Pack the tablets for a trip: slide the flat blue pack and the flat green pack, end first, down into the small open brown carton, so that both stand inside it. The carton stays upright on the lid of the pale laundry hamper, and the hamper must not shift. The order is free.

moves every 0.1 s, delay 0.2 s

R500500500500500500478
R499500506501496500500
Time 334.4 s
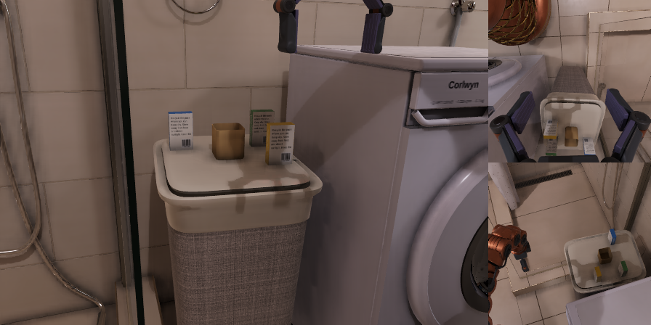C519 R524507363500600500405500468096e578430345

R499502517502489500500
R497504530503480501500
R496505542505471501500
R496506549506467500500
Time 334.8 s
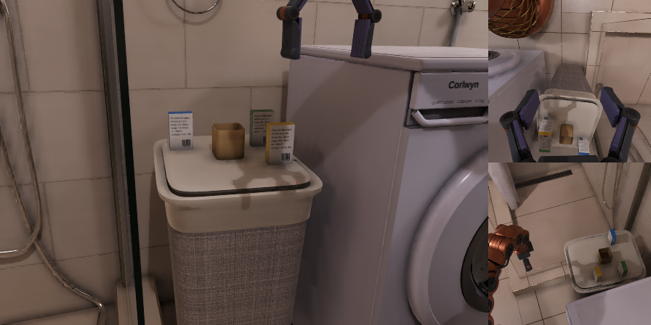C519 R523508369499600502412501453077e577430349

R496507551507466499500
R495508551507465498500
R495507551508465498500
R496507551508465498500
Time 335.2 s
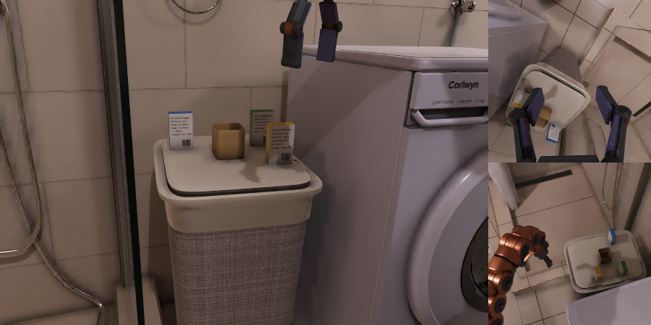C519 R521511390498600510444507417074e575432361

R496507551508465497500
R495508552508465496500
R495509551509466495500
R496509550509466494500
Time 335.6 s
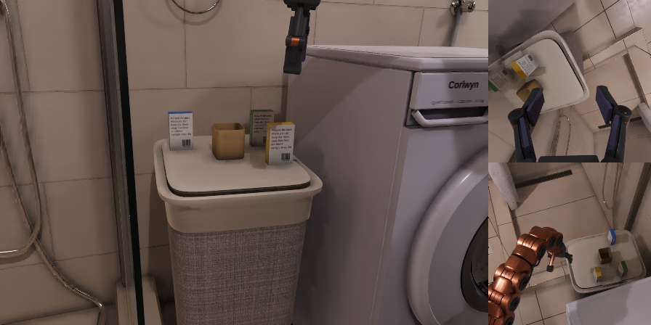C519 R519513412495598518492517402074e572435373

R496509550509466494500
R496509551509466493500
R495510551510466492500
R495510551510467492500
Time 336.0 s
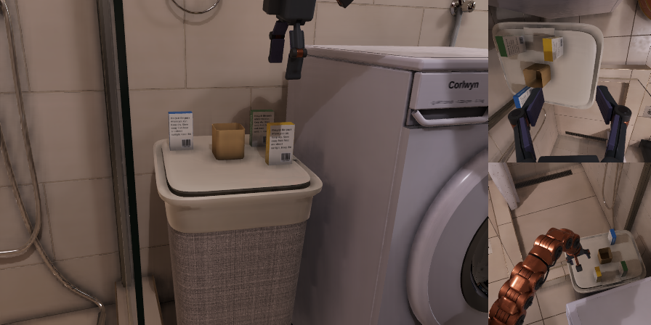C519 R517517433494596526541526413074e569441385

R495511550510467491500
R495512550509467490500
R496512550510467490500
R496514550510467489500
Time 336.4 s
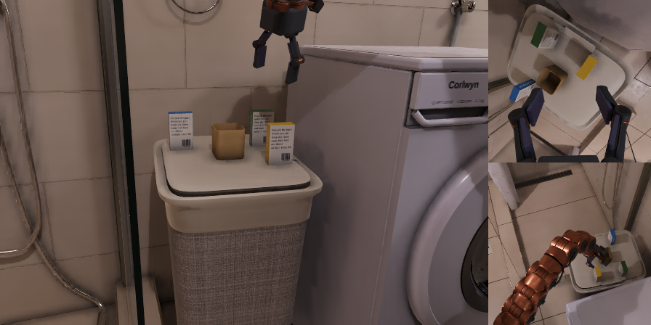C519 R515522454492594534579527445074e565449397

R495516549511468488500
R495517548511468488500
R496522545510469488500
R497523537509473489500
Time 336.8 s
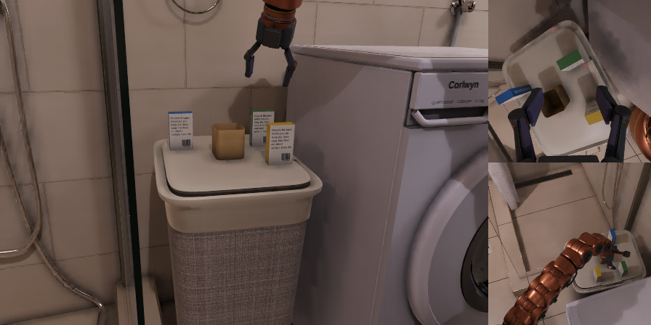C519 R513528475490590542598515491074e562459408

R498522524508479491500
R499517512506487494500
R500507504503494498500
R500500501
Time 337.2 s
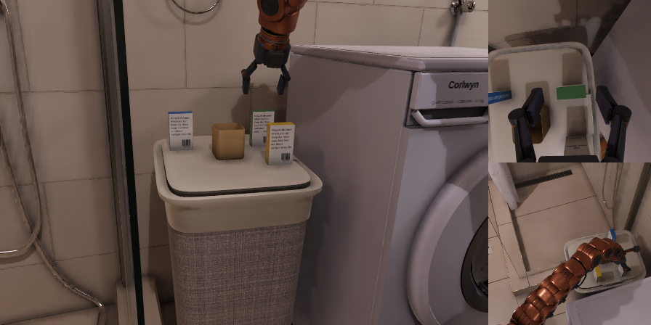C519 R512537486489587548598500522074e560467414

hold
hold
R500507499
R500515498
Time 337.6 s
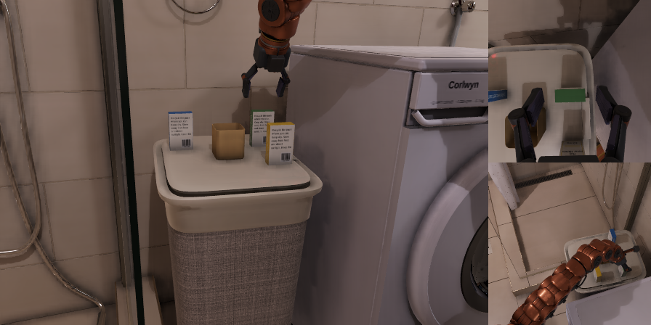C519 R512537486488587548597500524074e560467414

R501522497
R501524497
R500521498
R499514500
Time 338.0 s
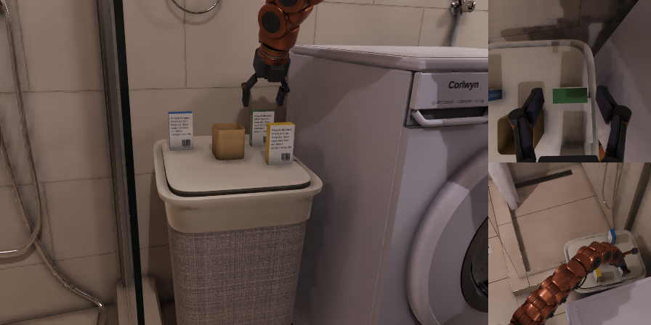C519 R513545485488587548597500524074e559470415

R500507500
hold
hold
R501500500500500500477
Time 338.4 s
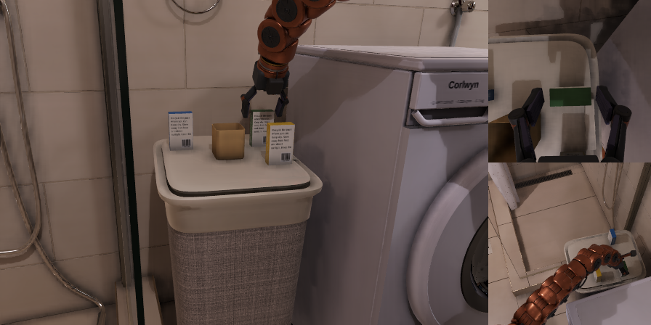C519 R512549485488587549597500524074e559472415

hold
hold
hold
hold
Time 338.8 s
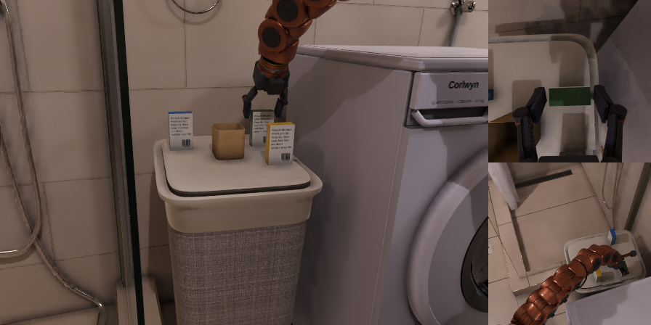C519 R512549485488587549597500524060e559472415

hold
hold
R500500500500500500496
hold
hold
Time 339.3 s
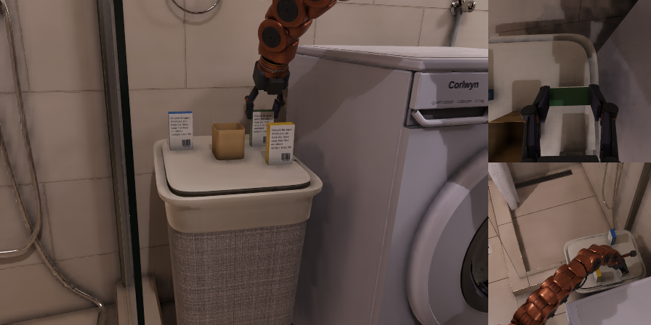C519 R512549485488587549597500524054e559472415

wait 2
R500491500
R500481500
R498468498
R495461496
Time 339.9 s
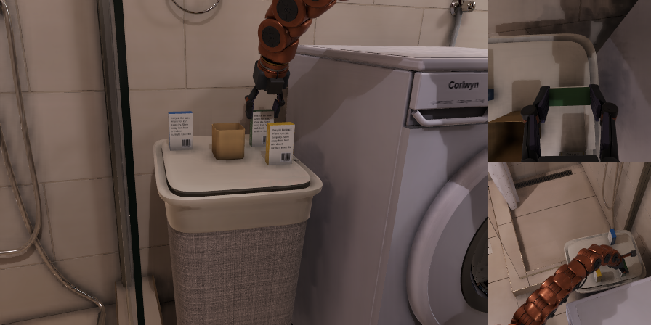C519 R512547485488587549597500524054e560470415

R489458491
R484464485
R475474478
R470487473
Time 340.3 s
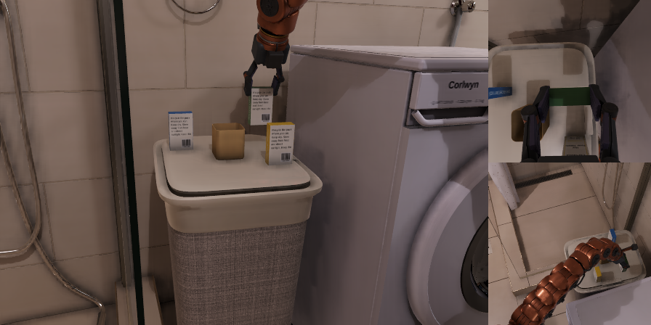C519 R509531482488587549597501524054e558463410

R467497470
R468501471
R476507478
R485511486
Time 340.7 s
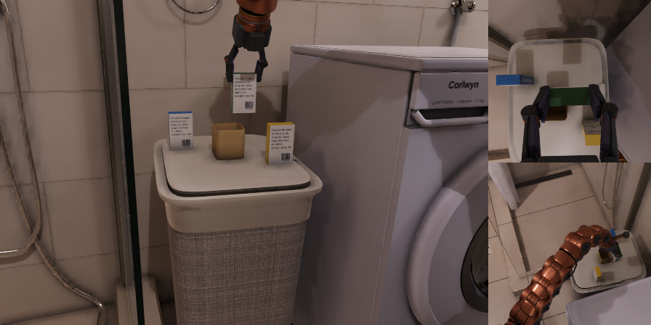C519 R497526471488587549597500524054e550465402

R494508494
hold
hold
hold
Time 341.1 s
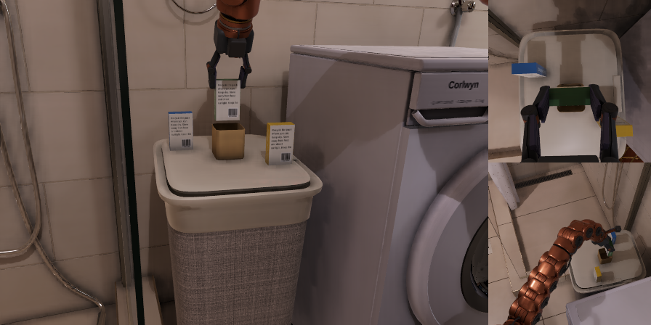C519 R491529466488587549597500524054e547467400

R500505500
R500511500
R500516500
R500518500
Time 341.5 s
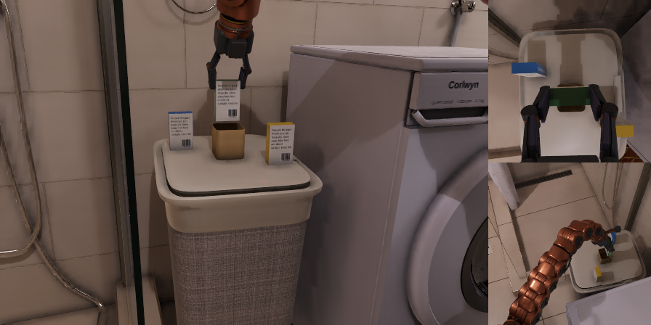C519 R491530466488587549597500524054e546468400

R500522500
R501524500
R501524500
R500522500
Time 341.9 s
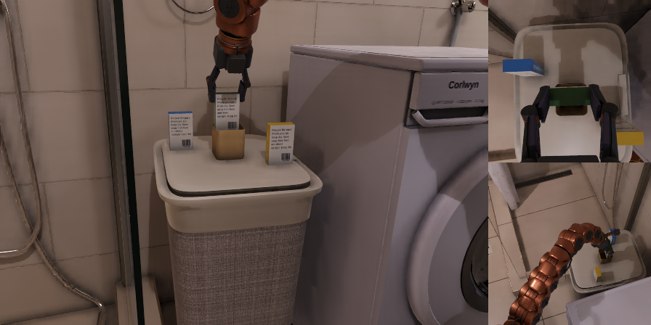C519 R491539466488587549597500524054e546471401

R501518500
R501512500
R500505500
hold
